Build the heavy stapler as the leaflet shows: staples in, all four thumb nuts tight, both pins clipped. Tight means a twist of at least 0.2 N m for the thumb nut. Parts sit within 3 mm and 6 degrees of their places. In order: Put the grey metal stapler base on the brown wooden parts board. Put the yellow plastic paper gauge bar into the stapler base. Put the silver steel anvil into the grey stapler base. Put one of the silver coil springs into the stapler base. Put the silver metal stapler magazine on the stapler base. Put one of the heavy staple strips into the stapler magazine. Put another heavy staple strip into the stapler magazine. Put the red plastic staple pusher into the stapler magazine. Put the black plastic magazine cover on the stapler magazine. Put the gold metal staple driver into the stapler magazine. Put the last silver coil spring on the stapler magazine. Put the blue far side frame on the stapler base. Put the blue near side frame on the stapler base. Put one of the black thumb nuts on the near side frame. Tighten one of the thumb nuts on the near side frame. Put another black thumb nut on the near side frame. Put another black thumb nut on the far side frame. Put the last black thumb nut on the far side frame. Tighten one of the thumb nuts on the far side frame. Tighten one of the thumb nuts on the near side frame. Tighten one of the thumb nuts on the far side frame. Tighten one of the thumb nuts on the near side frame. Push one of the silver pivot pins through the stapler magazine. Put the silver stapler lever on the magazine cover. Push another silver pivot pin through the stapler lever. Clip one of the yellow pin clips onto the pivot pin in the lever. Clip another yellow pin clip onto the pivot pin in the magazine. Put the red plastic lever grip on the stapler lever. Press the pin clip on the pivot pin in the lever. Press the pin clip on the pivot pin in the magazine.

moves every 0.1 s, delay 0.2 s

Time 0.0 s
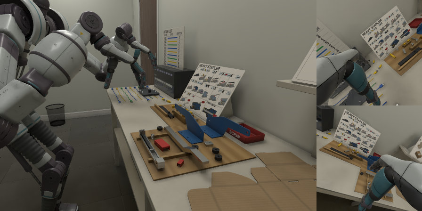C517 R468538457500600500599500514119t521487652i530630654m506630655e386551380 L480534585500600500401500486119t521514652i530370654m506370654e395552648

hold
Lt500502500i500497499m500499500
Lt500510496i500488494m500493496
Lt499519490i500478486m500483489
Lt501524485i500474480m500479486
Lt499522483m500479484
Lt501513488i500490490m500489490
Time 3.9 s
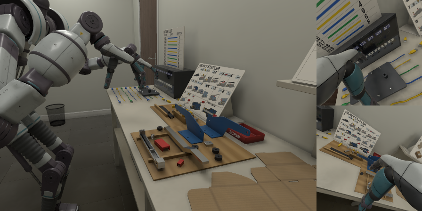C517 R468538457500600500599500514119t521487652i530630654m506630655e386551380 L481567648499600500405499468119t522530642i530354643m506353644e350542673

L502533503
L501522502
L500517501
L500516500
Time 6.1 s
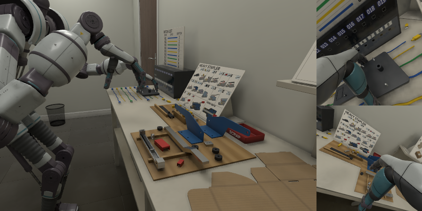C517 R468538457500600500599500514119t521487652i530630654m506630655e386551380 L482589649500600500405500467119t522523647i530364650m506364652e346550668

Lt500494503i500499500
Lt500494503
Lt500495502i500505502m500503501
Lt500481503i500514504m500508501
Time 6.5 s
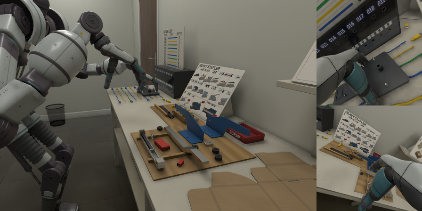C517 R468538457500600500599500514119t521487652i530630654m506630655e386551380 L482589649500600500405500467119t521518650i530362649m506363651e346550668

Lt501467504i499523506m500514502
Lt501462504i499525506m500515502
hold
hold
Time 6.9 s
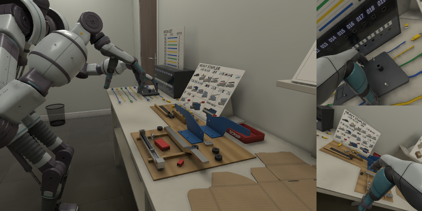C517 R468538457500600500599500514119t521487652i530630654m506630655e386551380 L482589649500600500405500467119t521516650i530365650m506365651e346550668

L500498500
L500497500
L500493500
L500489499
L500484499
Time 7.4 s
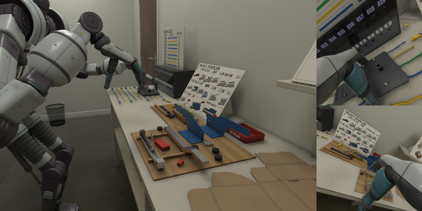C517 R468538457500600500599500514119t521487652i530630654m506630655e386551380 L482589649500600500405500468119t522515651i530365650m506365651e346550668

L500479499
L500475500
L500470500
L500473500
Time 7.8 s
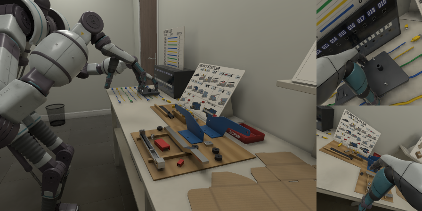C517 R469538458500600500599500514119t521487652i530630654m506630655e386551380 L482587649499600499405499468119t522514651i530364650m506364652e346549669

L500477500
L499486499501500500500
L499488500
hold
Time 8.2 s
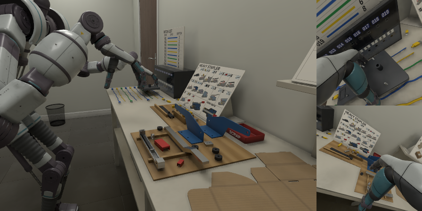C517 R469538458500600500599500514119t521487652i530630654m506630655e386551380 L482579649500600499405499467119t523515651i530364650m506364652e348547670

hold
hold
hold
hold
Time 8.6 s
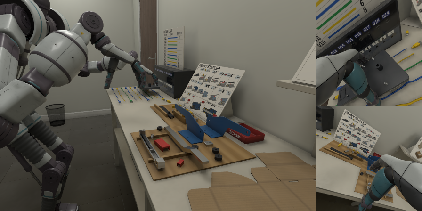C517 R469538458500600500599500514119t521487652i530630654m506630655e386551380 L482578650500600499405500467119t523514651i530364650m506364652e348546671

L498492499
L498491498
hold
hold
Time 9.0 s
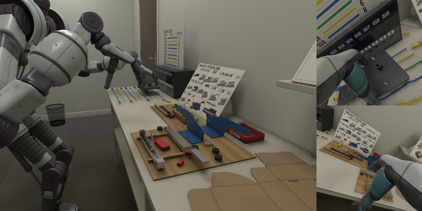C517 R469538458500600500599500514119t521487652i530630654m506630655e386551380 L482578650500600499405500467119t523514651i530364650m506364652e348546671

hold
L497493495
L495492489
L491491479
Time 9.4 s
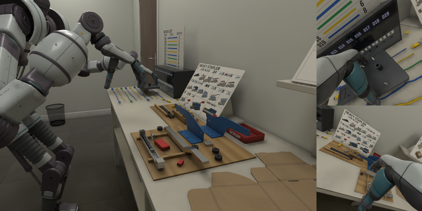C517 R469538458500600500599500514119t521487652i530630654m506630655e386551380 L482578649500600499405500467119t523514651i530364650m506364652e348546671

L489490471
L488491466501500500500
L488490465
L488490465
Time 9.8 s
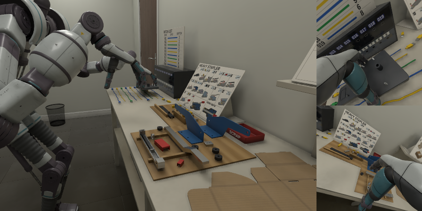C517 R469538458500600500599500514119t521487652i530630654m506630655e386551380 L479577642500600499405500467119t523514651i529364650m506364652e347548670

L487491465
L486493464
L486492464
L487491465
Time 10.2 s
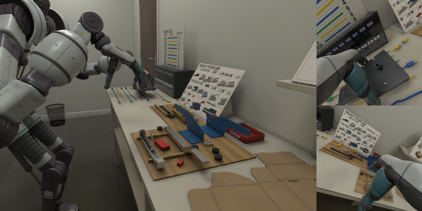C517 R469538458500600500599500514119t521487652i530630654m506630655e386551380 L475576629500600500406500467119t523514651i529364650m506364652e347552666

L488490466
L487489466
L487489466e508509490
L488489465
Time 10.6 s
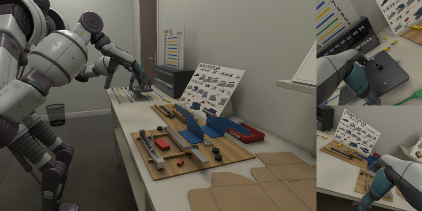C517 R469538457500600500599500514119t521487652i530630654m506630655e386551380 L469576615500600500406500467119t523514651i529364650m506364652e349556662

L489490464
L493492462e518515484
L497493463
L501494463
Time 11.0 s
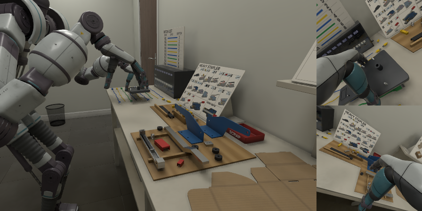C517 R468538458500600500599500514119t521487652i530630654m506630655e385551380 L464574601500600500406500467119t523514651i529364650m506364652e352561657

L503495464e526516478
L506496463
L508495463
L508495463e527513475
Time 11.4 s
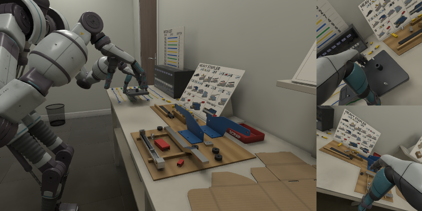C517 R469539457500600500599500514119t521487652i530630654m506630655e385551380 L464575586500600500406500467119t523514651i529364650m506364652e360568648

L506495464
L505495463
L505496463e524510474
L507496463
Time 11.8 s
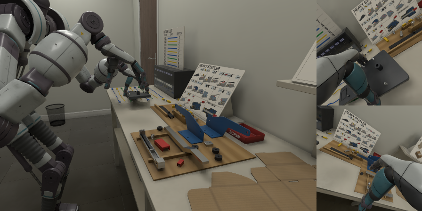C517 R469539457500600500599500514119t521487652i530630654m506630655e385551380 L467576572500600500406500467119t523514651i529364650m506364652e370573637

L507496463
L506494463e522507473
L505494464500501500500
L506494464
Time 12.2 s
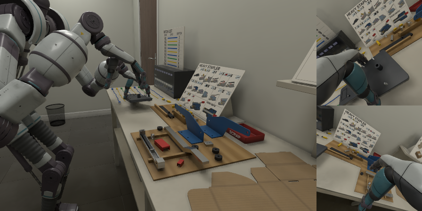C517 R469539457500600500599500514119t521487652i530630654m506630655e385551380 L470577557500600500406500467119t523514651i529364650m506364652e379577625

L507494464e521504473
L507495464
L507496464
L507495464e517502473
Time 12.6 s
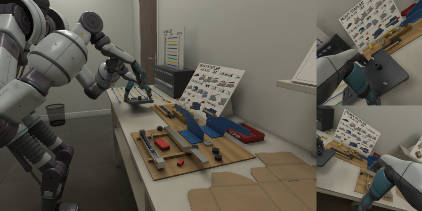C517 R468539457500600500599500514119t521487652i530630654m506630655e385551380 L473577542500600500405500468119t523514651i530364650m506365652e386579613

L505496464
L505497465
L505499466e512501476
L504502474
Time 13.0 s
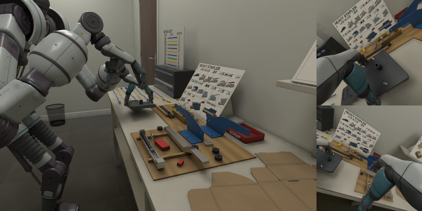C517 R469539457500600500599500514119t521487652i530630654m506630655e385551380 L475578528499600500405500468119t523514651i530364650m506365652e393580602

L502505484t500462504i500525506m500515503
L501520494t501468496i500524500m500521500
L501522499t501472493i500526497m500524499
L499524500t501472491i500529495m501530499
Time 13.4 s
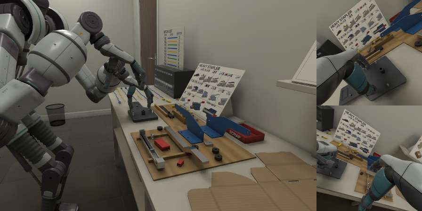C517 R468538457500600500599500514119t521487652i530630654m506630655e385551380 L477579516500600500405500468078t522481655i529388656m506379654e396580593

L497526499t502478492i500523494m501534499e491507504
L496527499m501533500
L494528499t501492498i500509498m502533500
L497521500t500494499i500507499m501523499
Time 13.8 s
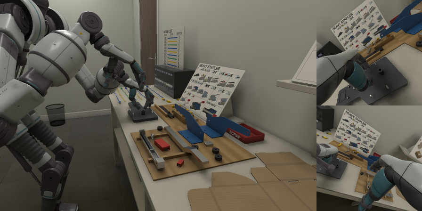C517 R468538457500600500599500514119t521487652i530630654m506630655e385551380 L479581517506600503406507468025t524449647i529421652m505386651e396580594

L497515501t500493498i500508499m500513500
Lt500491497i500508498m500514500
Lt501489496i500509497m500515499
Lt501488495i500510497m500516499
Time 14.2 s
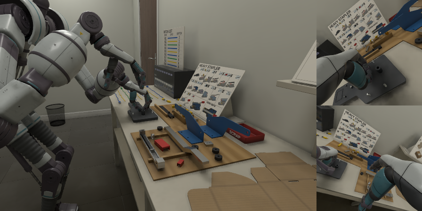C517 R468538457500600500599500514119t521487652i530630654m506630655e385551380 L479585516504600502405504468002t524443646i529429650m506413651e395581595

Lt501488495i500511497
Li500512496m501516499
Lt502487494i500513495m501516498
hold
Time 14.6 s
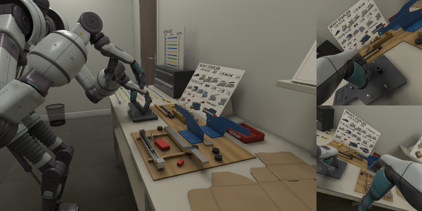C517 R468539457500600500599500514119t521487652i530630654m506630655e385551380 L479585516504600502405504469000t524442646i529429651m506416652e395581595

Lt502487494i500514495m500515498
Lt502486494m500515498
hold
L493517499m500515498
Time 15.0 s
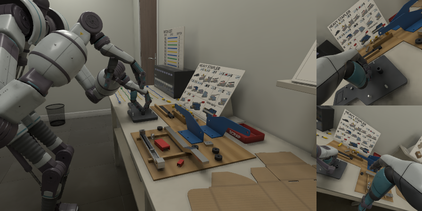C517 R468538457500600500599500514119t521487652i530630654m506630655e385551380 L479584517504600502405504469000t524442646i530429651m506418652e395581595

Lt502485493i499514494
Li499515494m500516497
hold
hold
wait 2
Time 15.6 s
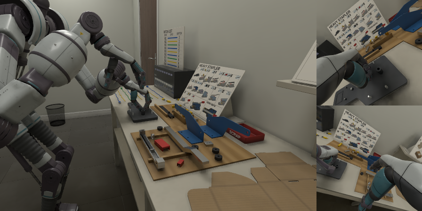C517 R468538457500600500599500514119t521487652i530630654m506630655e386551380 L479584516504600501405504469000t524441647i530429652m505419652e395581595

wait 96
L493514500
L493510500
L493501500t502485493i499516494
L494491500t502485493i499519493m501505499
L497480500t502484493i499519493
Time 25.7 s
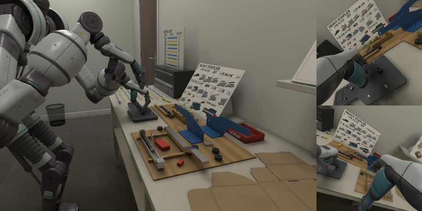C517 R468538457500600500599500514119t521487652i530630654m506630655e386551380 L479584516503600501405503469000t524440646i530427653m506431650e395581594

L499472500t502483492i499519492m500504499e515491495
L500473500t498513507i499497502m499494505
L501475501t498510506i499500502m499497505
L501483500t498508505i499501501m500498504e500503482
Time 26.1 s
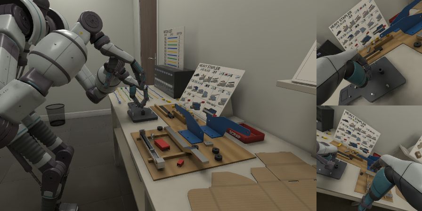C517 R468538457500600500599500514119t521487652i530630654m506630655e386551380 L477577516500600500405500468000t523440647i531429653m507435650e398580592

L501488499i500504500m500504500e489511472
L499496499t500499500i500506500m500505500
hold
Li500505500
